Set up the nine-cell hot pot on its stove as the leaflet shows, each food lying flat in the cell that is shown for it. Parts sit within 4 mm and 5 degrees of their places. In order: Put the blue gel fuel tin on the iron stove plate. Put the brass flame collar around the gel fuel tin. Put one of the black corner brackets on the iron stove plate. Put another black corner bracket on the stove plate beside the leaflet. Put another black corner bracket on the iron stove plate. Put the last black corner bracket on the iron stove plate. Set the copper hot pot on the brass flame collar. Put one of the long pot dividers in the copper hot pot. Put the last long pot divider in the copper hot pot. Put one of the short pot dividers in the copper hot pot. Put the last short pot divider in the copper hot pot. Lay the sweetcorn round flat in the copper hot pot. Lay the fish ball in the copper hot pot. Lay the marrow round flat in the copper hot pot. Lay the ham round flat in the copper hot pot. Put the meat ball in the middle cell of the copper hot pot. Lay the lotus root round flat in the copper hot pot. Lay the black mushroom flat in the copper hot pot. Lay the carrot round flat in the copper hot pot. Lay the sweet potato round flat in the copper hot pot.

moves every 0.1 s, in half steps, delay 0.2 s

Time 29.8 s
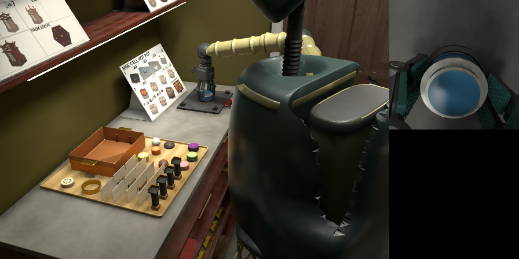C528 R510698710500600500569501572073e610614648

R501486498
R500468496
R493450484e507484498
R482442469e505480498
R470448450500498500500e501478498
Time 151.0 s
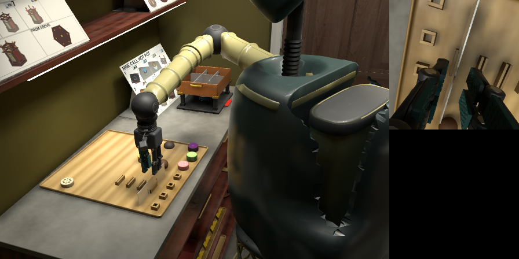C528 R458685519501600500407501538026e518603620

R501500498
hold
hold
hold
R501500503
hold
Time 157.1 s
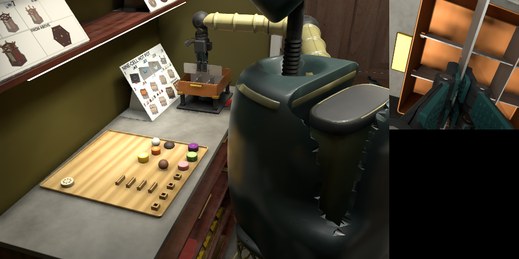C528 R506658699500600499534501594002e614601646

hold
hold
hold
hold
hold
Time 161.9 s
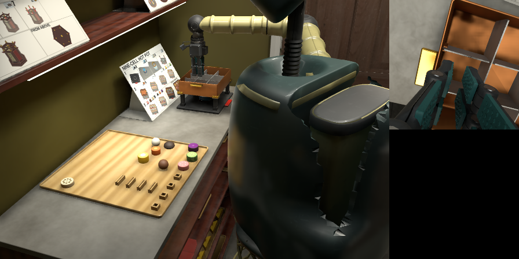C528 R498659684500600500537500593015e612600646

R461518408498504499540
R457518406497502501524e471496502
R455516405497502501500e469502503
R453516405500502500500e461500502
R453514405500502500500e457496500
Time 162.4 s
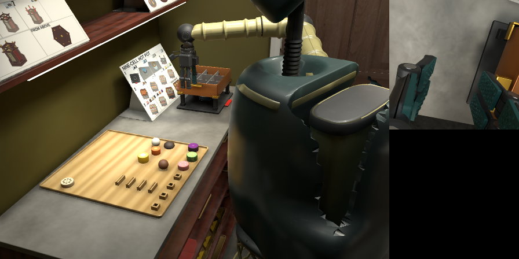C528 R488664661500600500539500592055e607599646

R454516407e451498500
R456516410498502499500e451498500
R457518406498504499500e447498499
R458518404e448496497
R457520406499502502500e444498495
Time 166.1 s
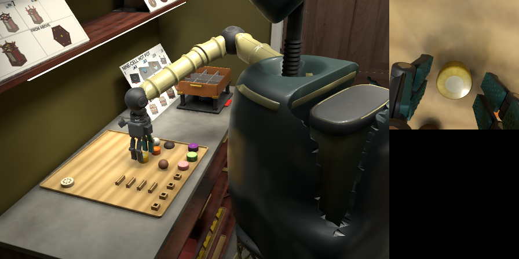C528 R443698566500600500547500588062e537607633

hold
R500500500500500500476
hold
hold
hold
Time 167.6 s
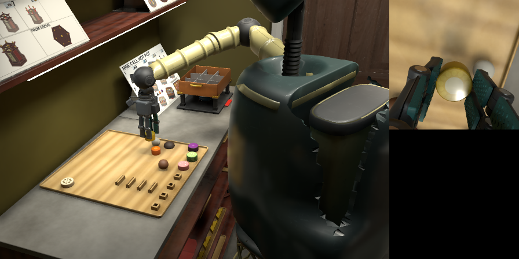C528 R450683587499600499545501589040e553600639

R533474598501498498500e569492516
R532472600500498500500e563498514
R531472602502496501500e562496511
R533474603e557496509
R534474601501498498500e553500508
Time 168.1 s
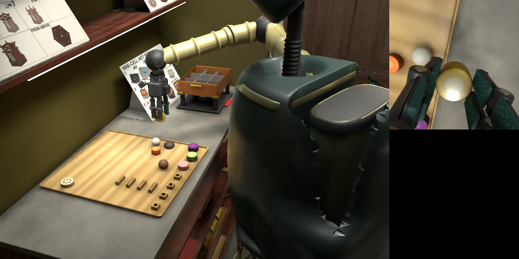C528 R459676614500600499543501590040e573599644

R534474601501498498500e549502506
R534474601e543500504
R533472603502496501500e540496503
R532472600e536496501
R533472598e530498501
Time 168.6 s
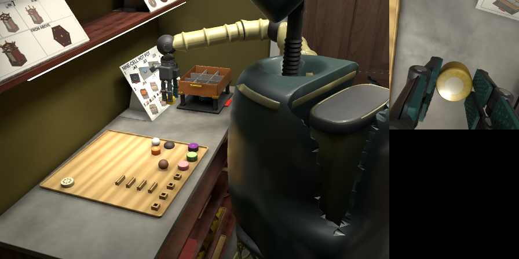C528 R469668643500600499541501591040e588599646

R534472599503498499500e525500501
R534472601501496498500e517498500
R534474601e515500499
R532476600502498501500e508502501
R529478597502498501500e504500500
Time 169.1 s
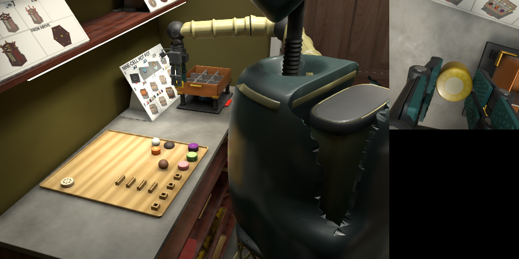C528 R478661671500600499538501593040e596599646

R529484586503498499500e500502500
R525494574503498499500
R518508552
R511518532
R504514512
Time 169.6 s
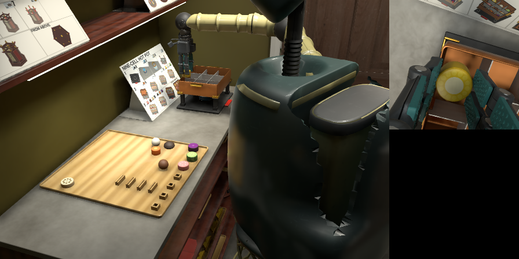C528 R486657695500600499536501593040e597599646

R499504502
hold
R499498497500498500500
hold
hold
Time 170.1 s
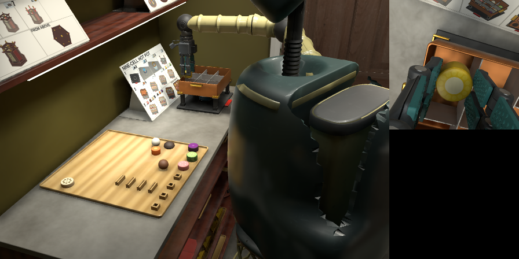C528 R487660698500600500536500593040e596600647

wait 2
R499498497
R497498497
hold
R499498497
R501498498
hold
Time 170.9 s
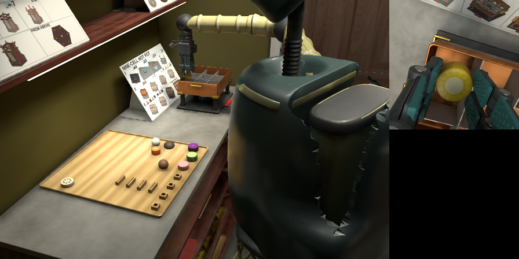C528 R487660698500600499535501594040e596600647

R501508498
R500526496
R500544496
R499552497e500526504
R497554497e503528503
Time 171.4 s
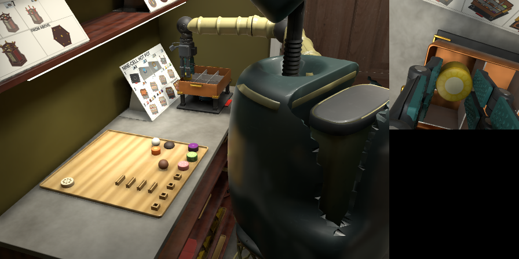C528 R487665697500600499535501594040e596602647

R500552496502500501500e503522503
R500540496e501516503
R501524498e501514503
R501512498500500500515e502506501
R499506497500500500503
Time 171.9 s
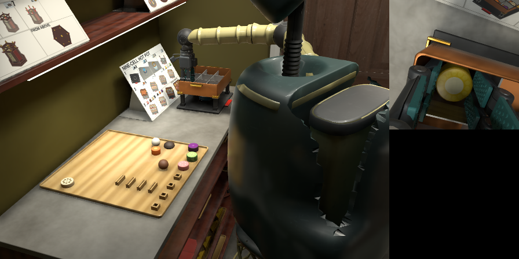C528 R487677697500600500535500594040e597607648

R499490497500500500506
R497472497
R499452497
R500432496e503478497
R496428488
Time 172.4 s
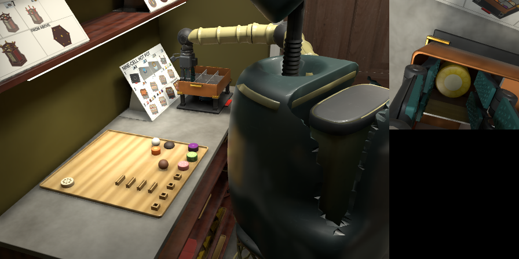C528 R487675697500600499535501594046e597607648

R492436476
R484456453500496500500
R476486424500494500500e505490498
R472508406501494498505e500500500
R470520400501492498500e496502500
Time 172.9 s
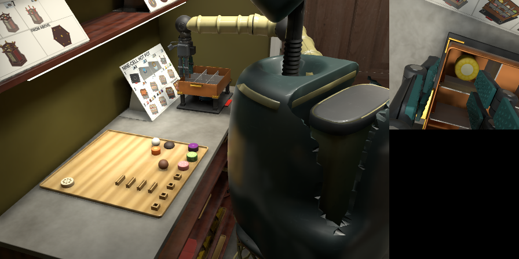C528 R485659689499600500534500594046e598599646

R468522400498492499500e491504501
R466524399497492501500e485502501
R464524400497492501500e478502500
R464528398498492499500e472504500
R464530400498492499500e466506500
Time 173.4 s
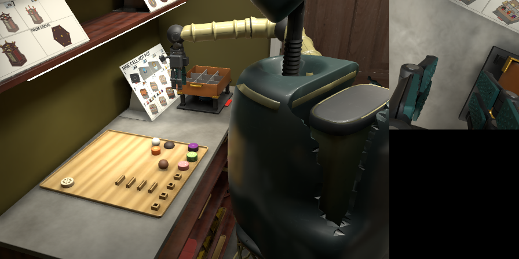C528 R476665662500600500527500596051e596599646

R463528397500492500500e464504499
R464524400499494502500e460502497
R462524399497494501500e452504496
R464524398498492499500e448504495
R464524398498492499500e443504493
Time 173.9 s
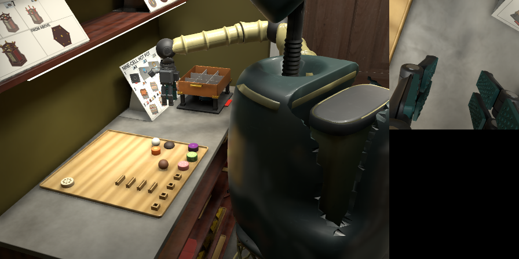C528 R466673634500600500520500598051e587600646

R464526398499492502500e445502492
R466528399499492502500e440506489
R469534409498494499500e442512490
R473544421498494499500e446516490
R481548443e458520492
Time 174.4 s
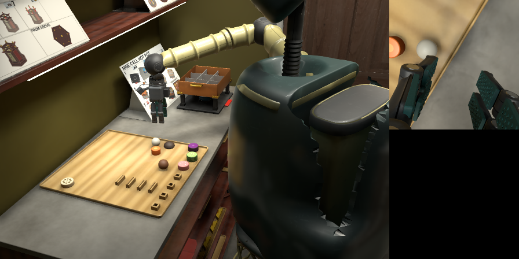C528 R457680606500600500513500599051e571601644

R489542468499498502500e475522497
R495530485e487518499
hold
R499502497
hold
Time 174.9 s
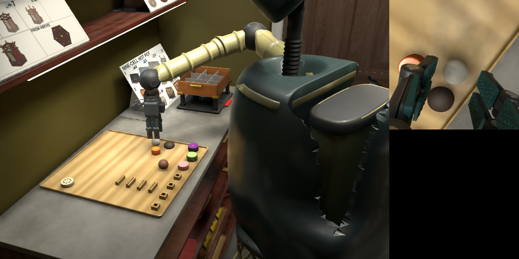C528 R453691596500600500510500599051e561606642

hold
R499514502
R501530503501498498500
R501540503e495524502
R500540500
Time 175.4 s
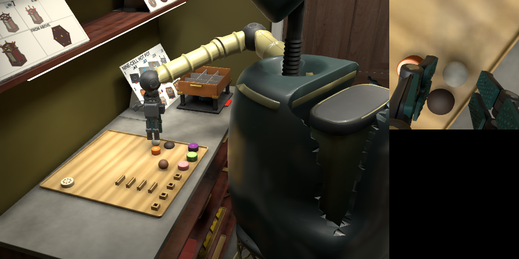C528 R453693596500600500510500599051e560606642

R500530500
R500514500
R500506500
hold
hold
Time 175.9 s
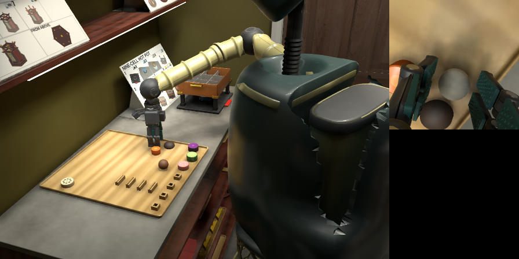C528 R453701596501600500509500600051e559611642

R500498500500500500480
hold
hold
hold
R500498500
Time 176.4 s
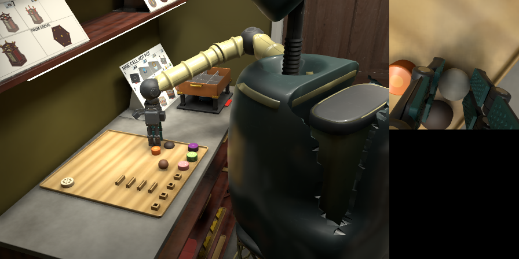C528 R453701596501600500509500600035e559611642

R502484505500500500496
R506466517500502500500
R515452540e536482507
R522446560500504500500e550484511
R527452575500506500500e556482511
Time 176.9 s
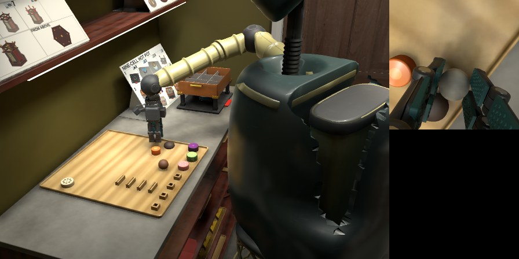C528 R454696599500600500510500599034e561608643

R526456581500506500500e558480510
R528462584500506500500e555488508
R531464587e553490508
R533466592501506498500e549492506
R533466592501506498500e550490504
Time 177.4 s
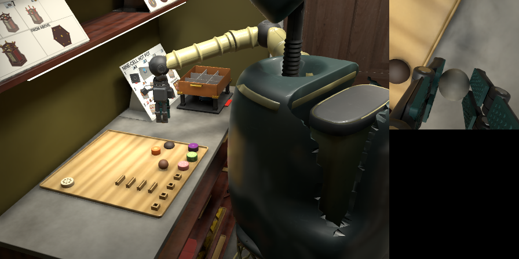C528 R461683621500600499515501599034e576604645

R531466591502506501500e544488502
R529464591502506501500e538492502
R528464593500506500500e532496502
R528464594501506498500e528492500
R529464591503506499500e526490499
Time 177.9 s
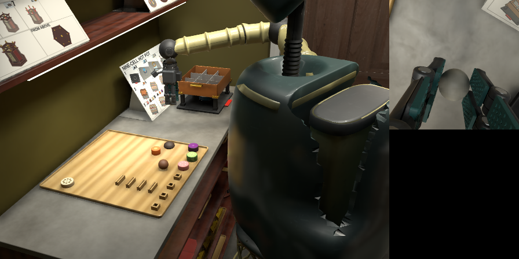C528 R471673649500600499521501598034e591602647

R529462584502506501500e526494499
R532460588502506501500e520492499
R531462591500506500500e513492499
R530462593501506498500e507492498
R529464591503506499500e503492499
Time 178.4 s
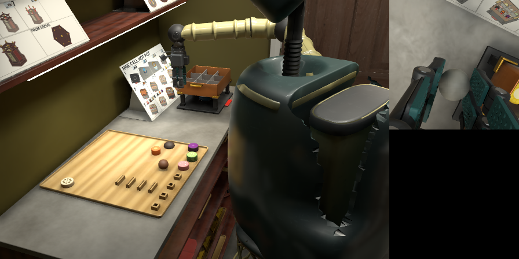C528 R479664672500600499526501597034e596600647

R530462589502506501500e501490498
R531462587502506501500e496492499
R529468586503506499500e490494498
R526478583503506499500e486498499
R524492576503506499500e485506501
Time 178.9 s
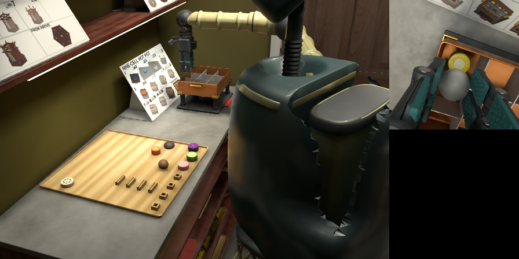C528 R488654697500600499531501595034e597598646

R524508565
R516526547502502501500
R509538527502502501500
R502540511
R497534501
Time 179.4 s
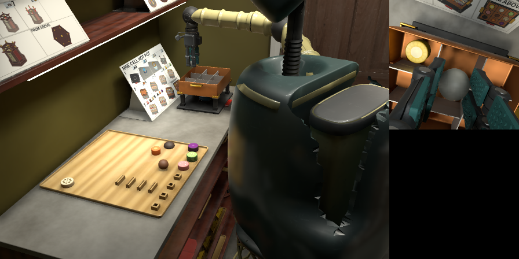C528 R494656715500600499535501594034e593600646

R497518497
R499504497
hold
hold
R499516497
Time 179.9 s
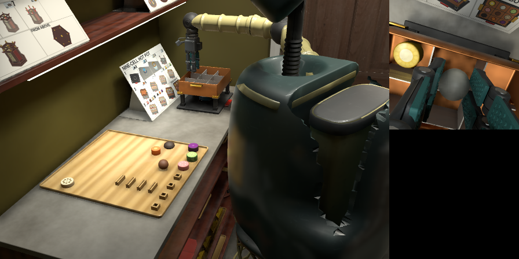C528 R494662716500600500535500594034e593602647

R501536496e505522504
R501550498
R500554500
R498552499
R499546497
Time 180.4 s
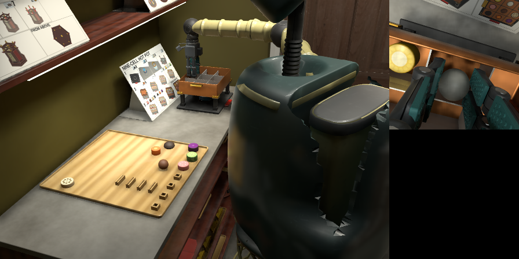C528 R494670716500600500535500594034e593606647

R499532497500500500500
R501518498500500500514e499516504
R501506498500500500503
R499498497500500500506
R499482497
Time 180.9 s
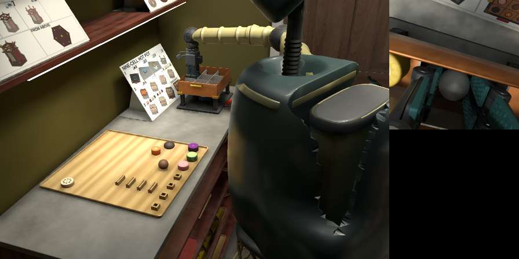C528 R494680716500600500535500594041e593610648

R498464499
R500444500
R501428498
R499424487e506470496
R498430471e514476497
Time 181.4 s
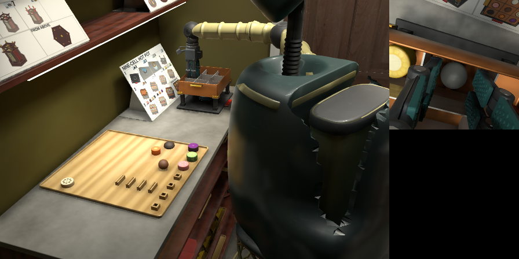C528 R494671716500600500535501594041e593607648

R497454441e529476496
R499476414e546482497
R500498399e548496499
R501510397
R500520395
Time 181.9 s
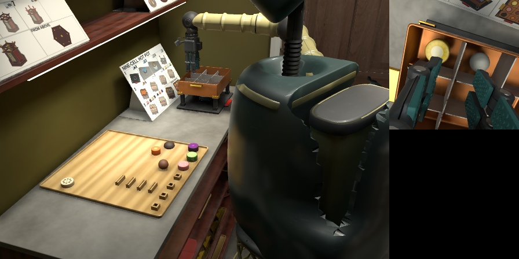C528 R494658701500600500535500594041e600600647

R499520392498500499511
R497520387e524504499
R494520388e517510500
R494524388e515506499
R497522392e509502499
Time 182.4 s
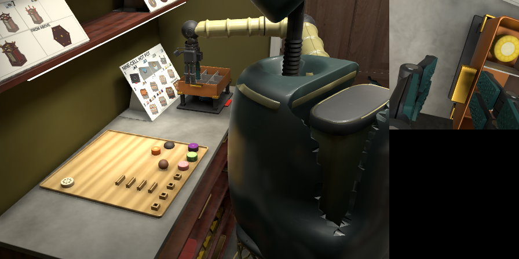C528 R493664669500600501535499594052e612600646

R499518392e509500499
R499514392e504498500
R497516392e496498500
R495518391e489500502
R495518391e482498502
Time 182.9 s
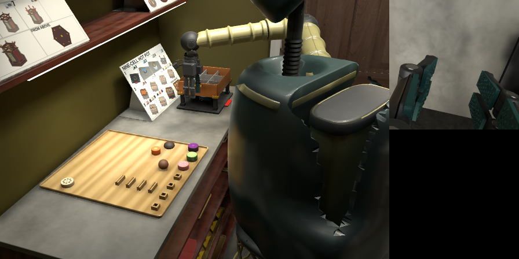C528 R493668642500600501535499593052e613599645

R497516387e478496502
R499518386e473498502
R500522389e467498502
R497522392e461496502
R494520388e450496502
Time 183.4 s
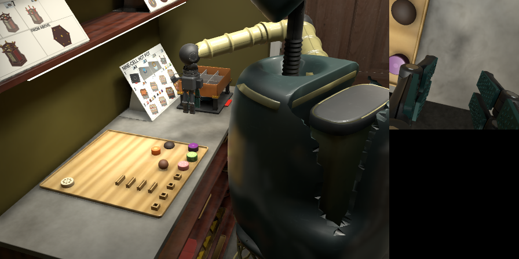C528 R493673612500600501536499593052e608598646

R495520391e444498502
R497524392e436498499
R499530397e436504499
R501536408e435508496
R501548421e440520500
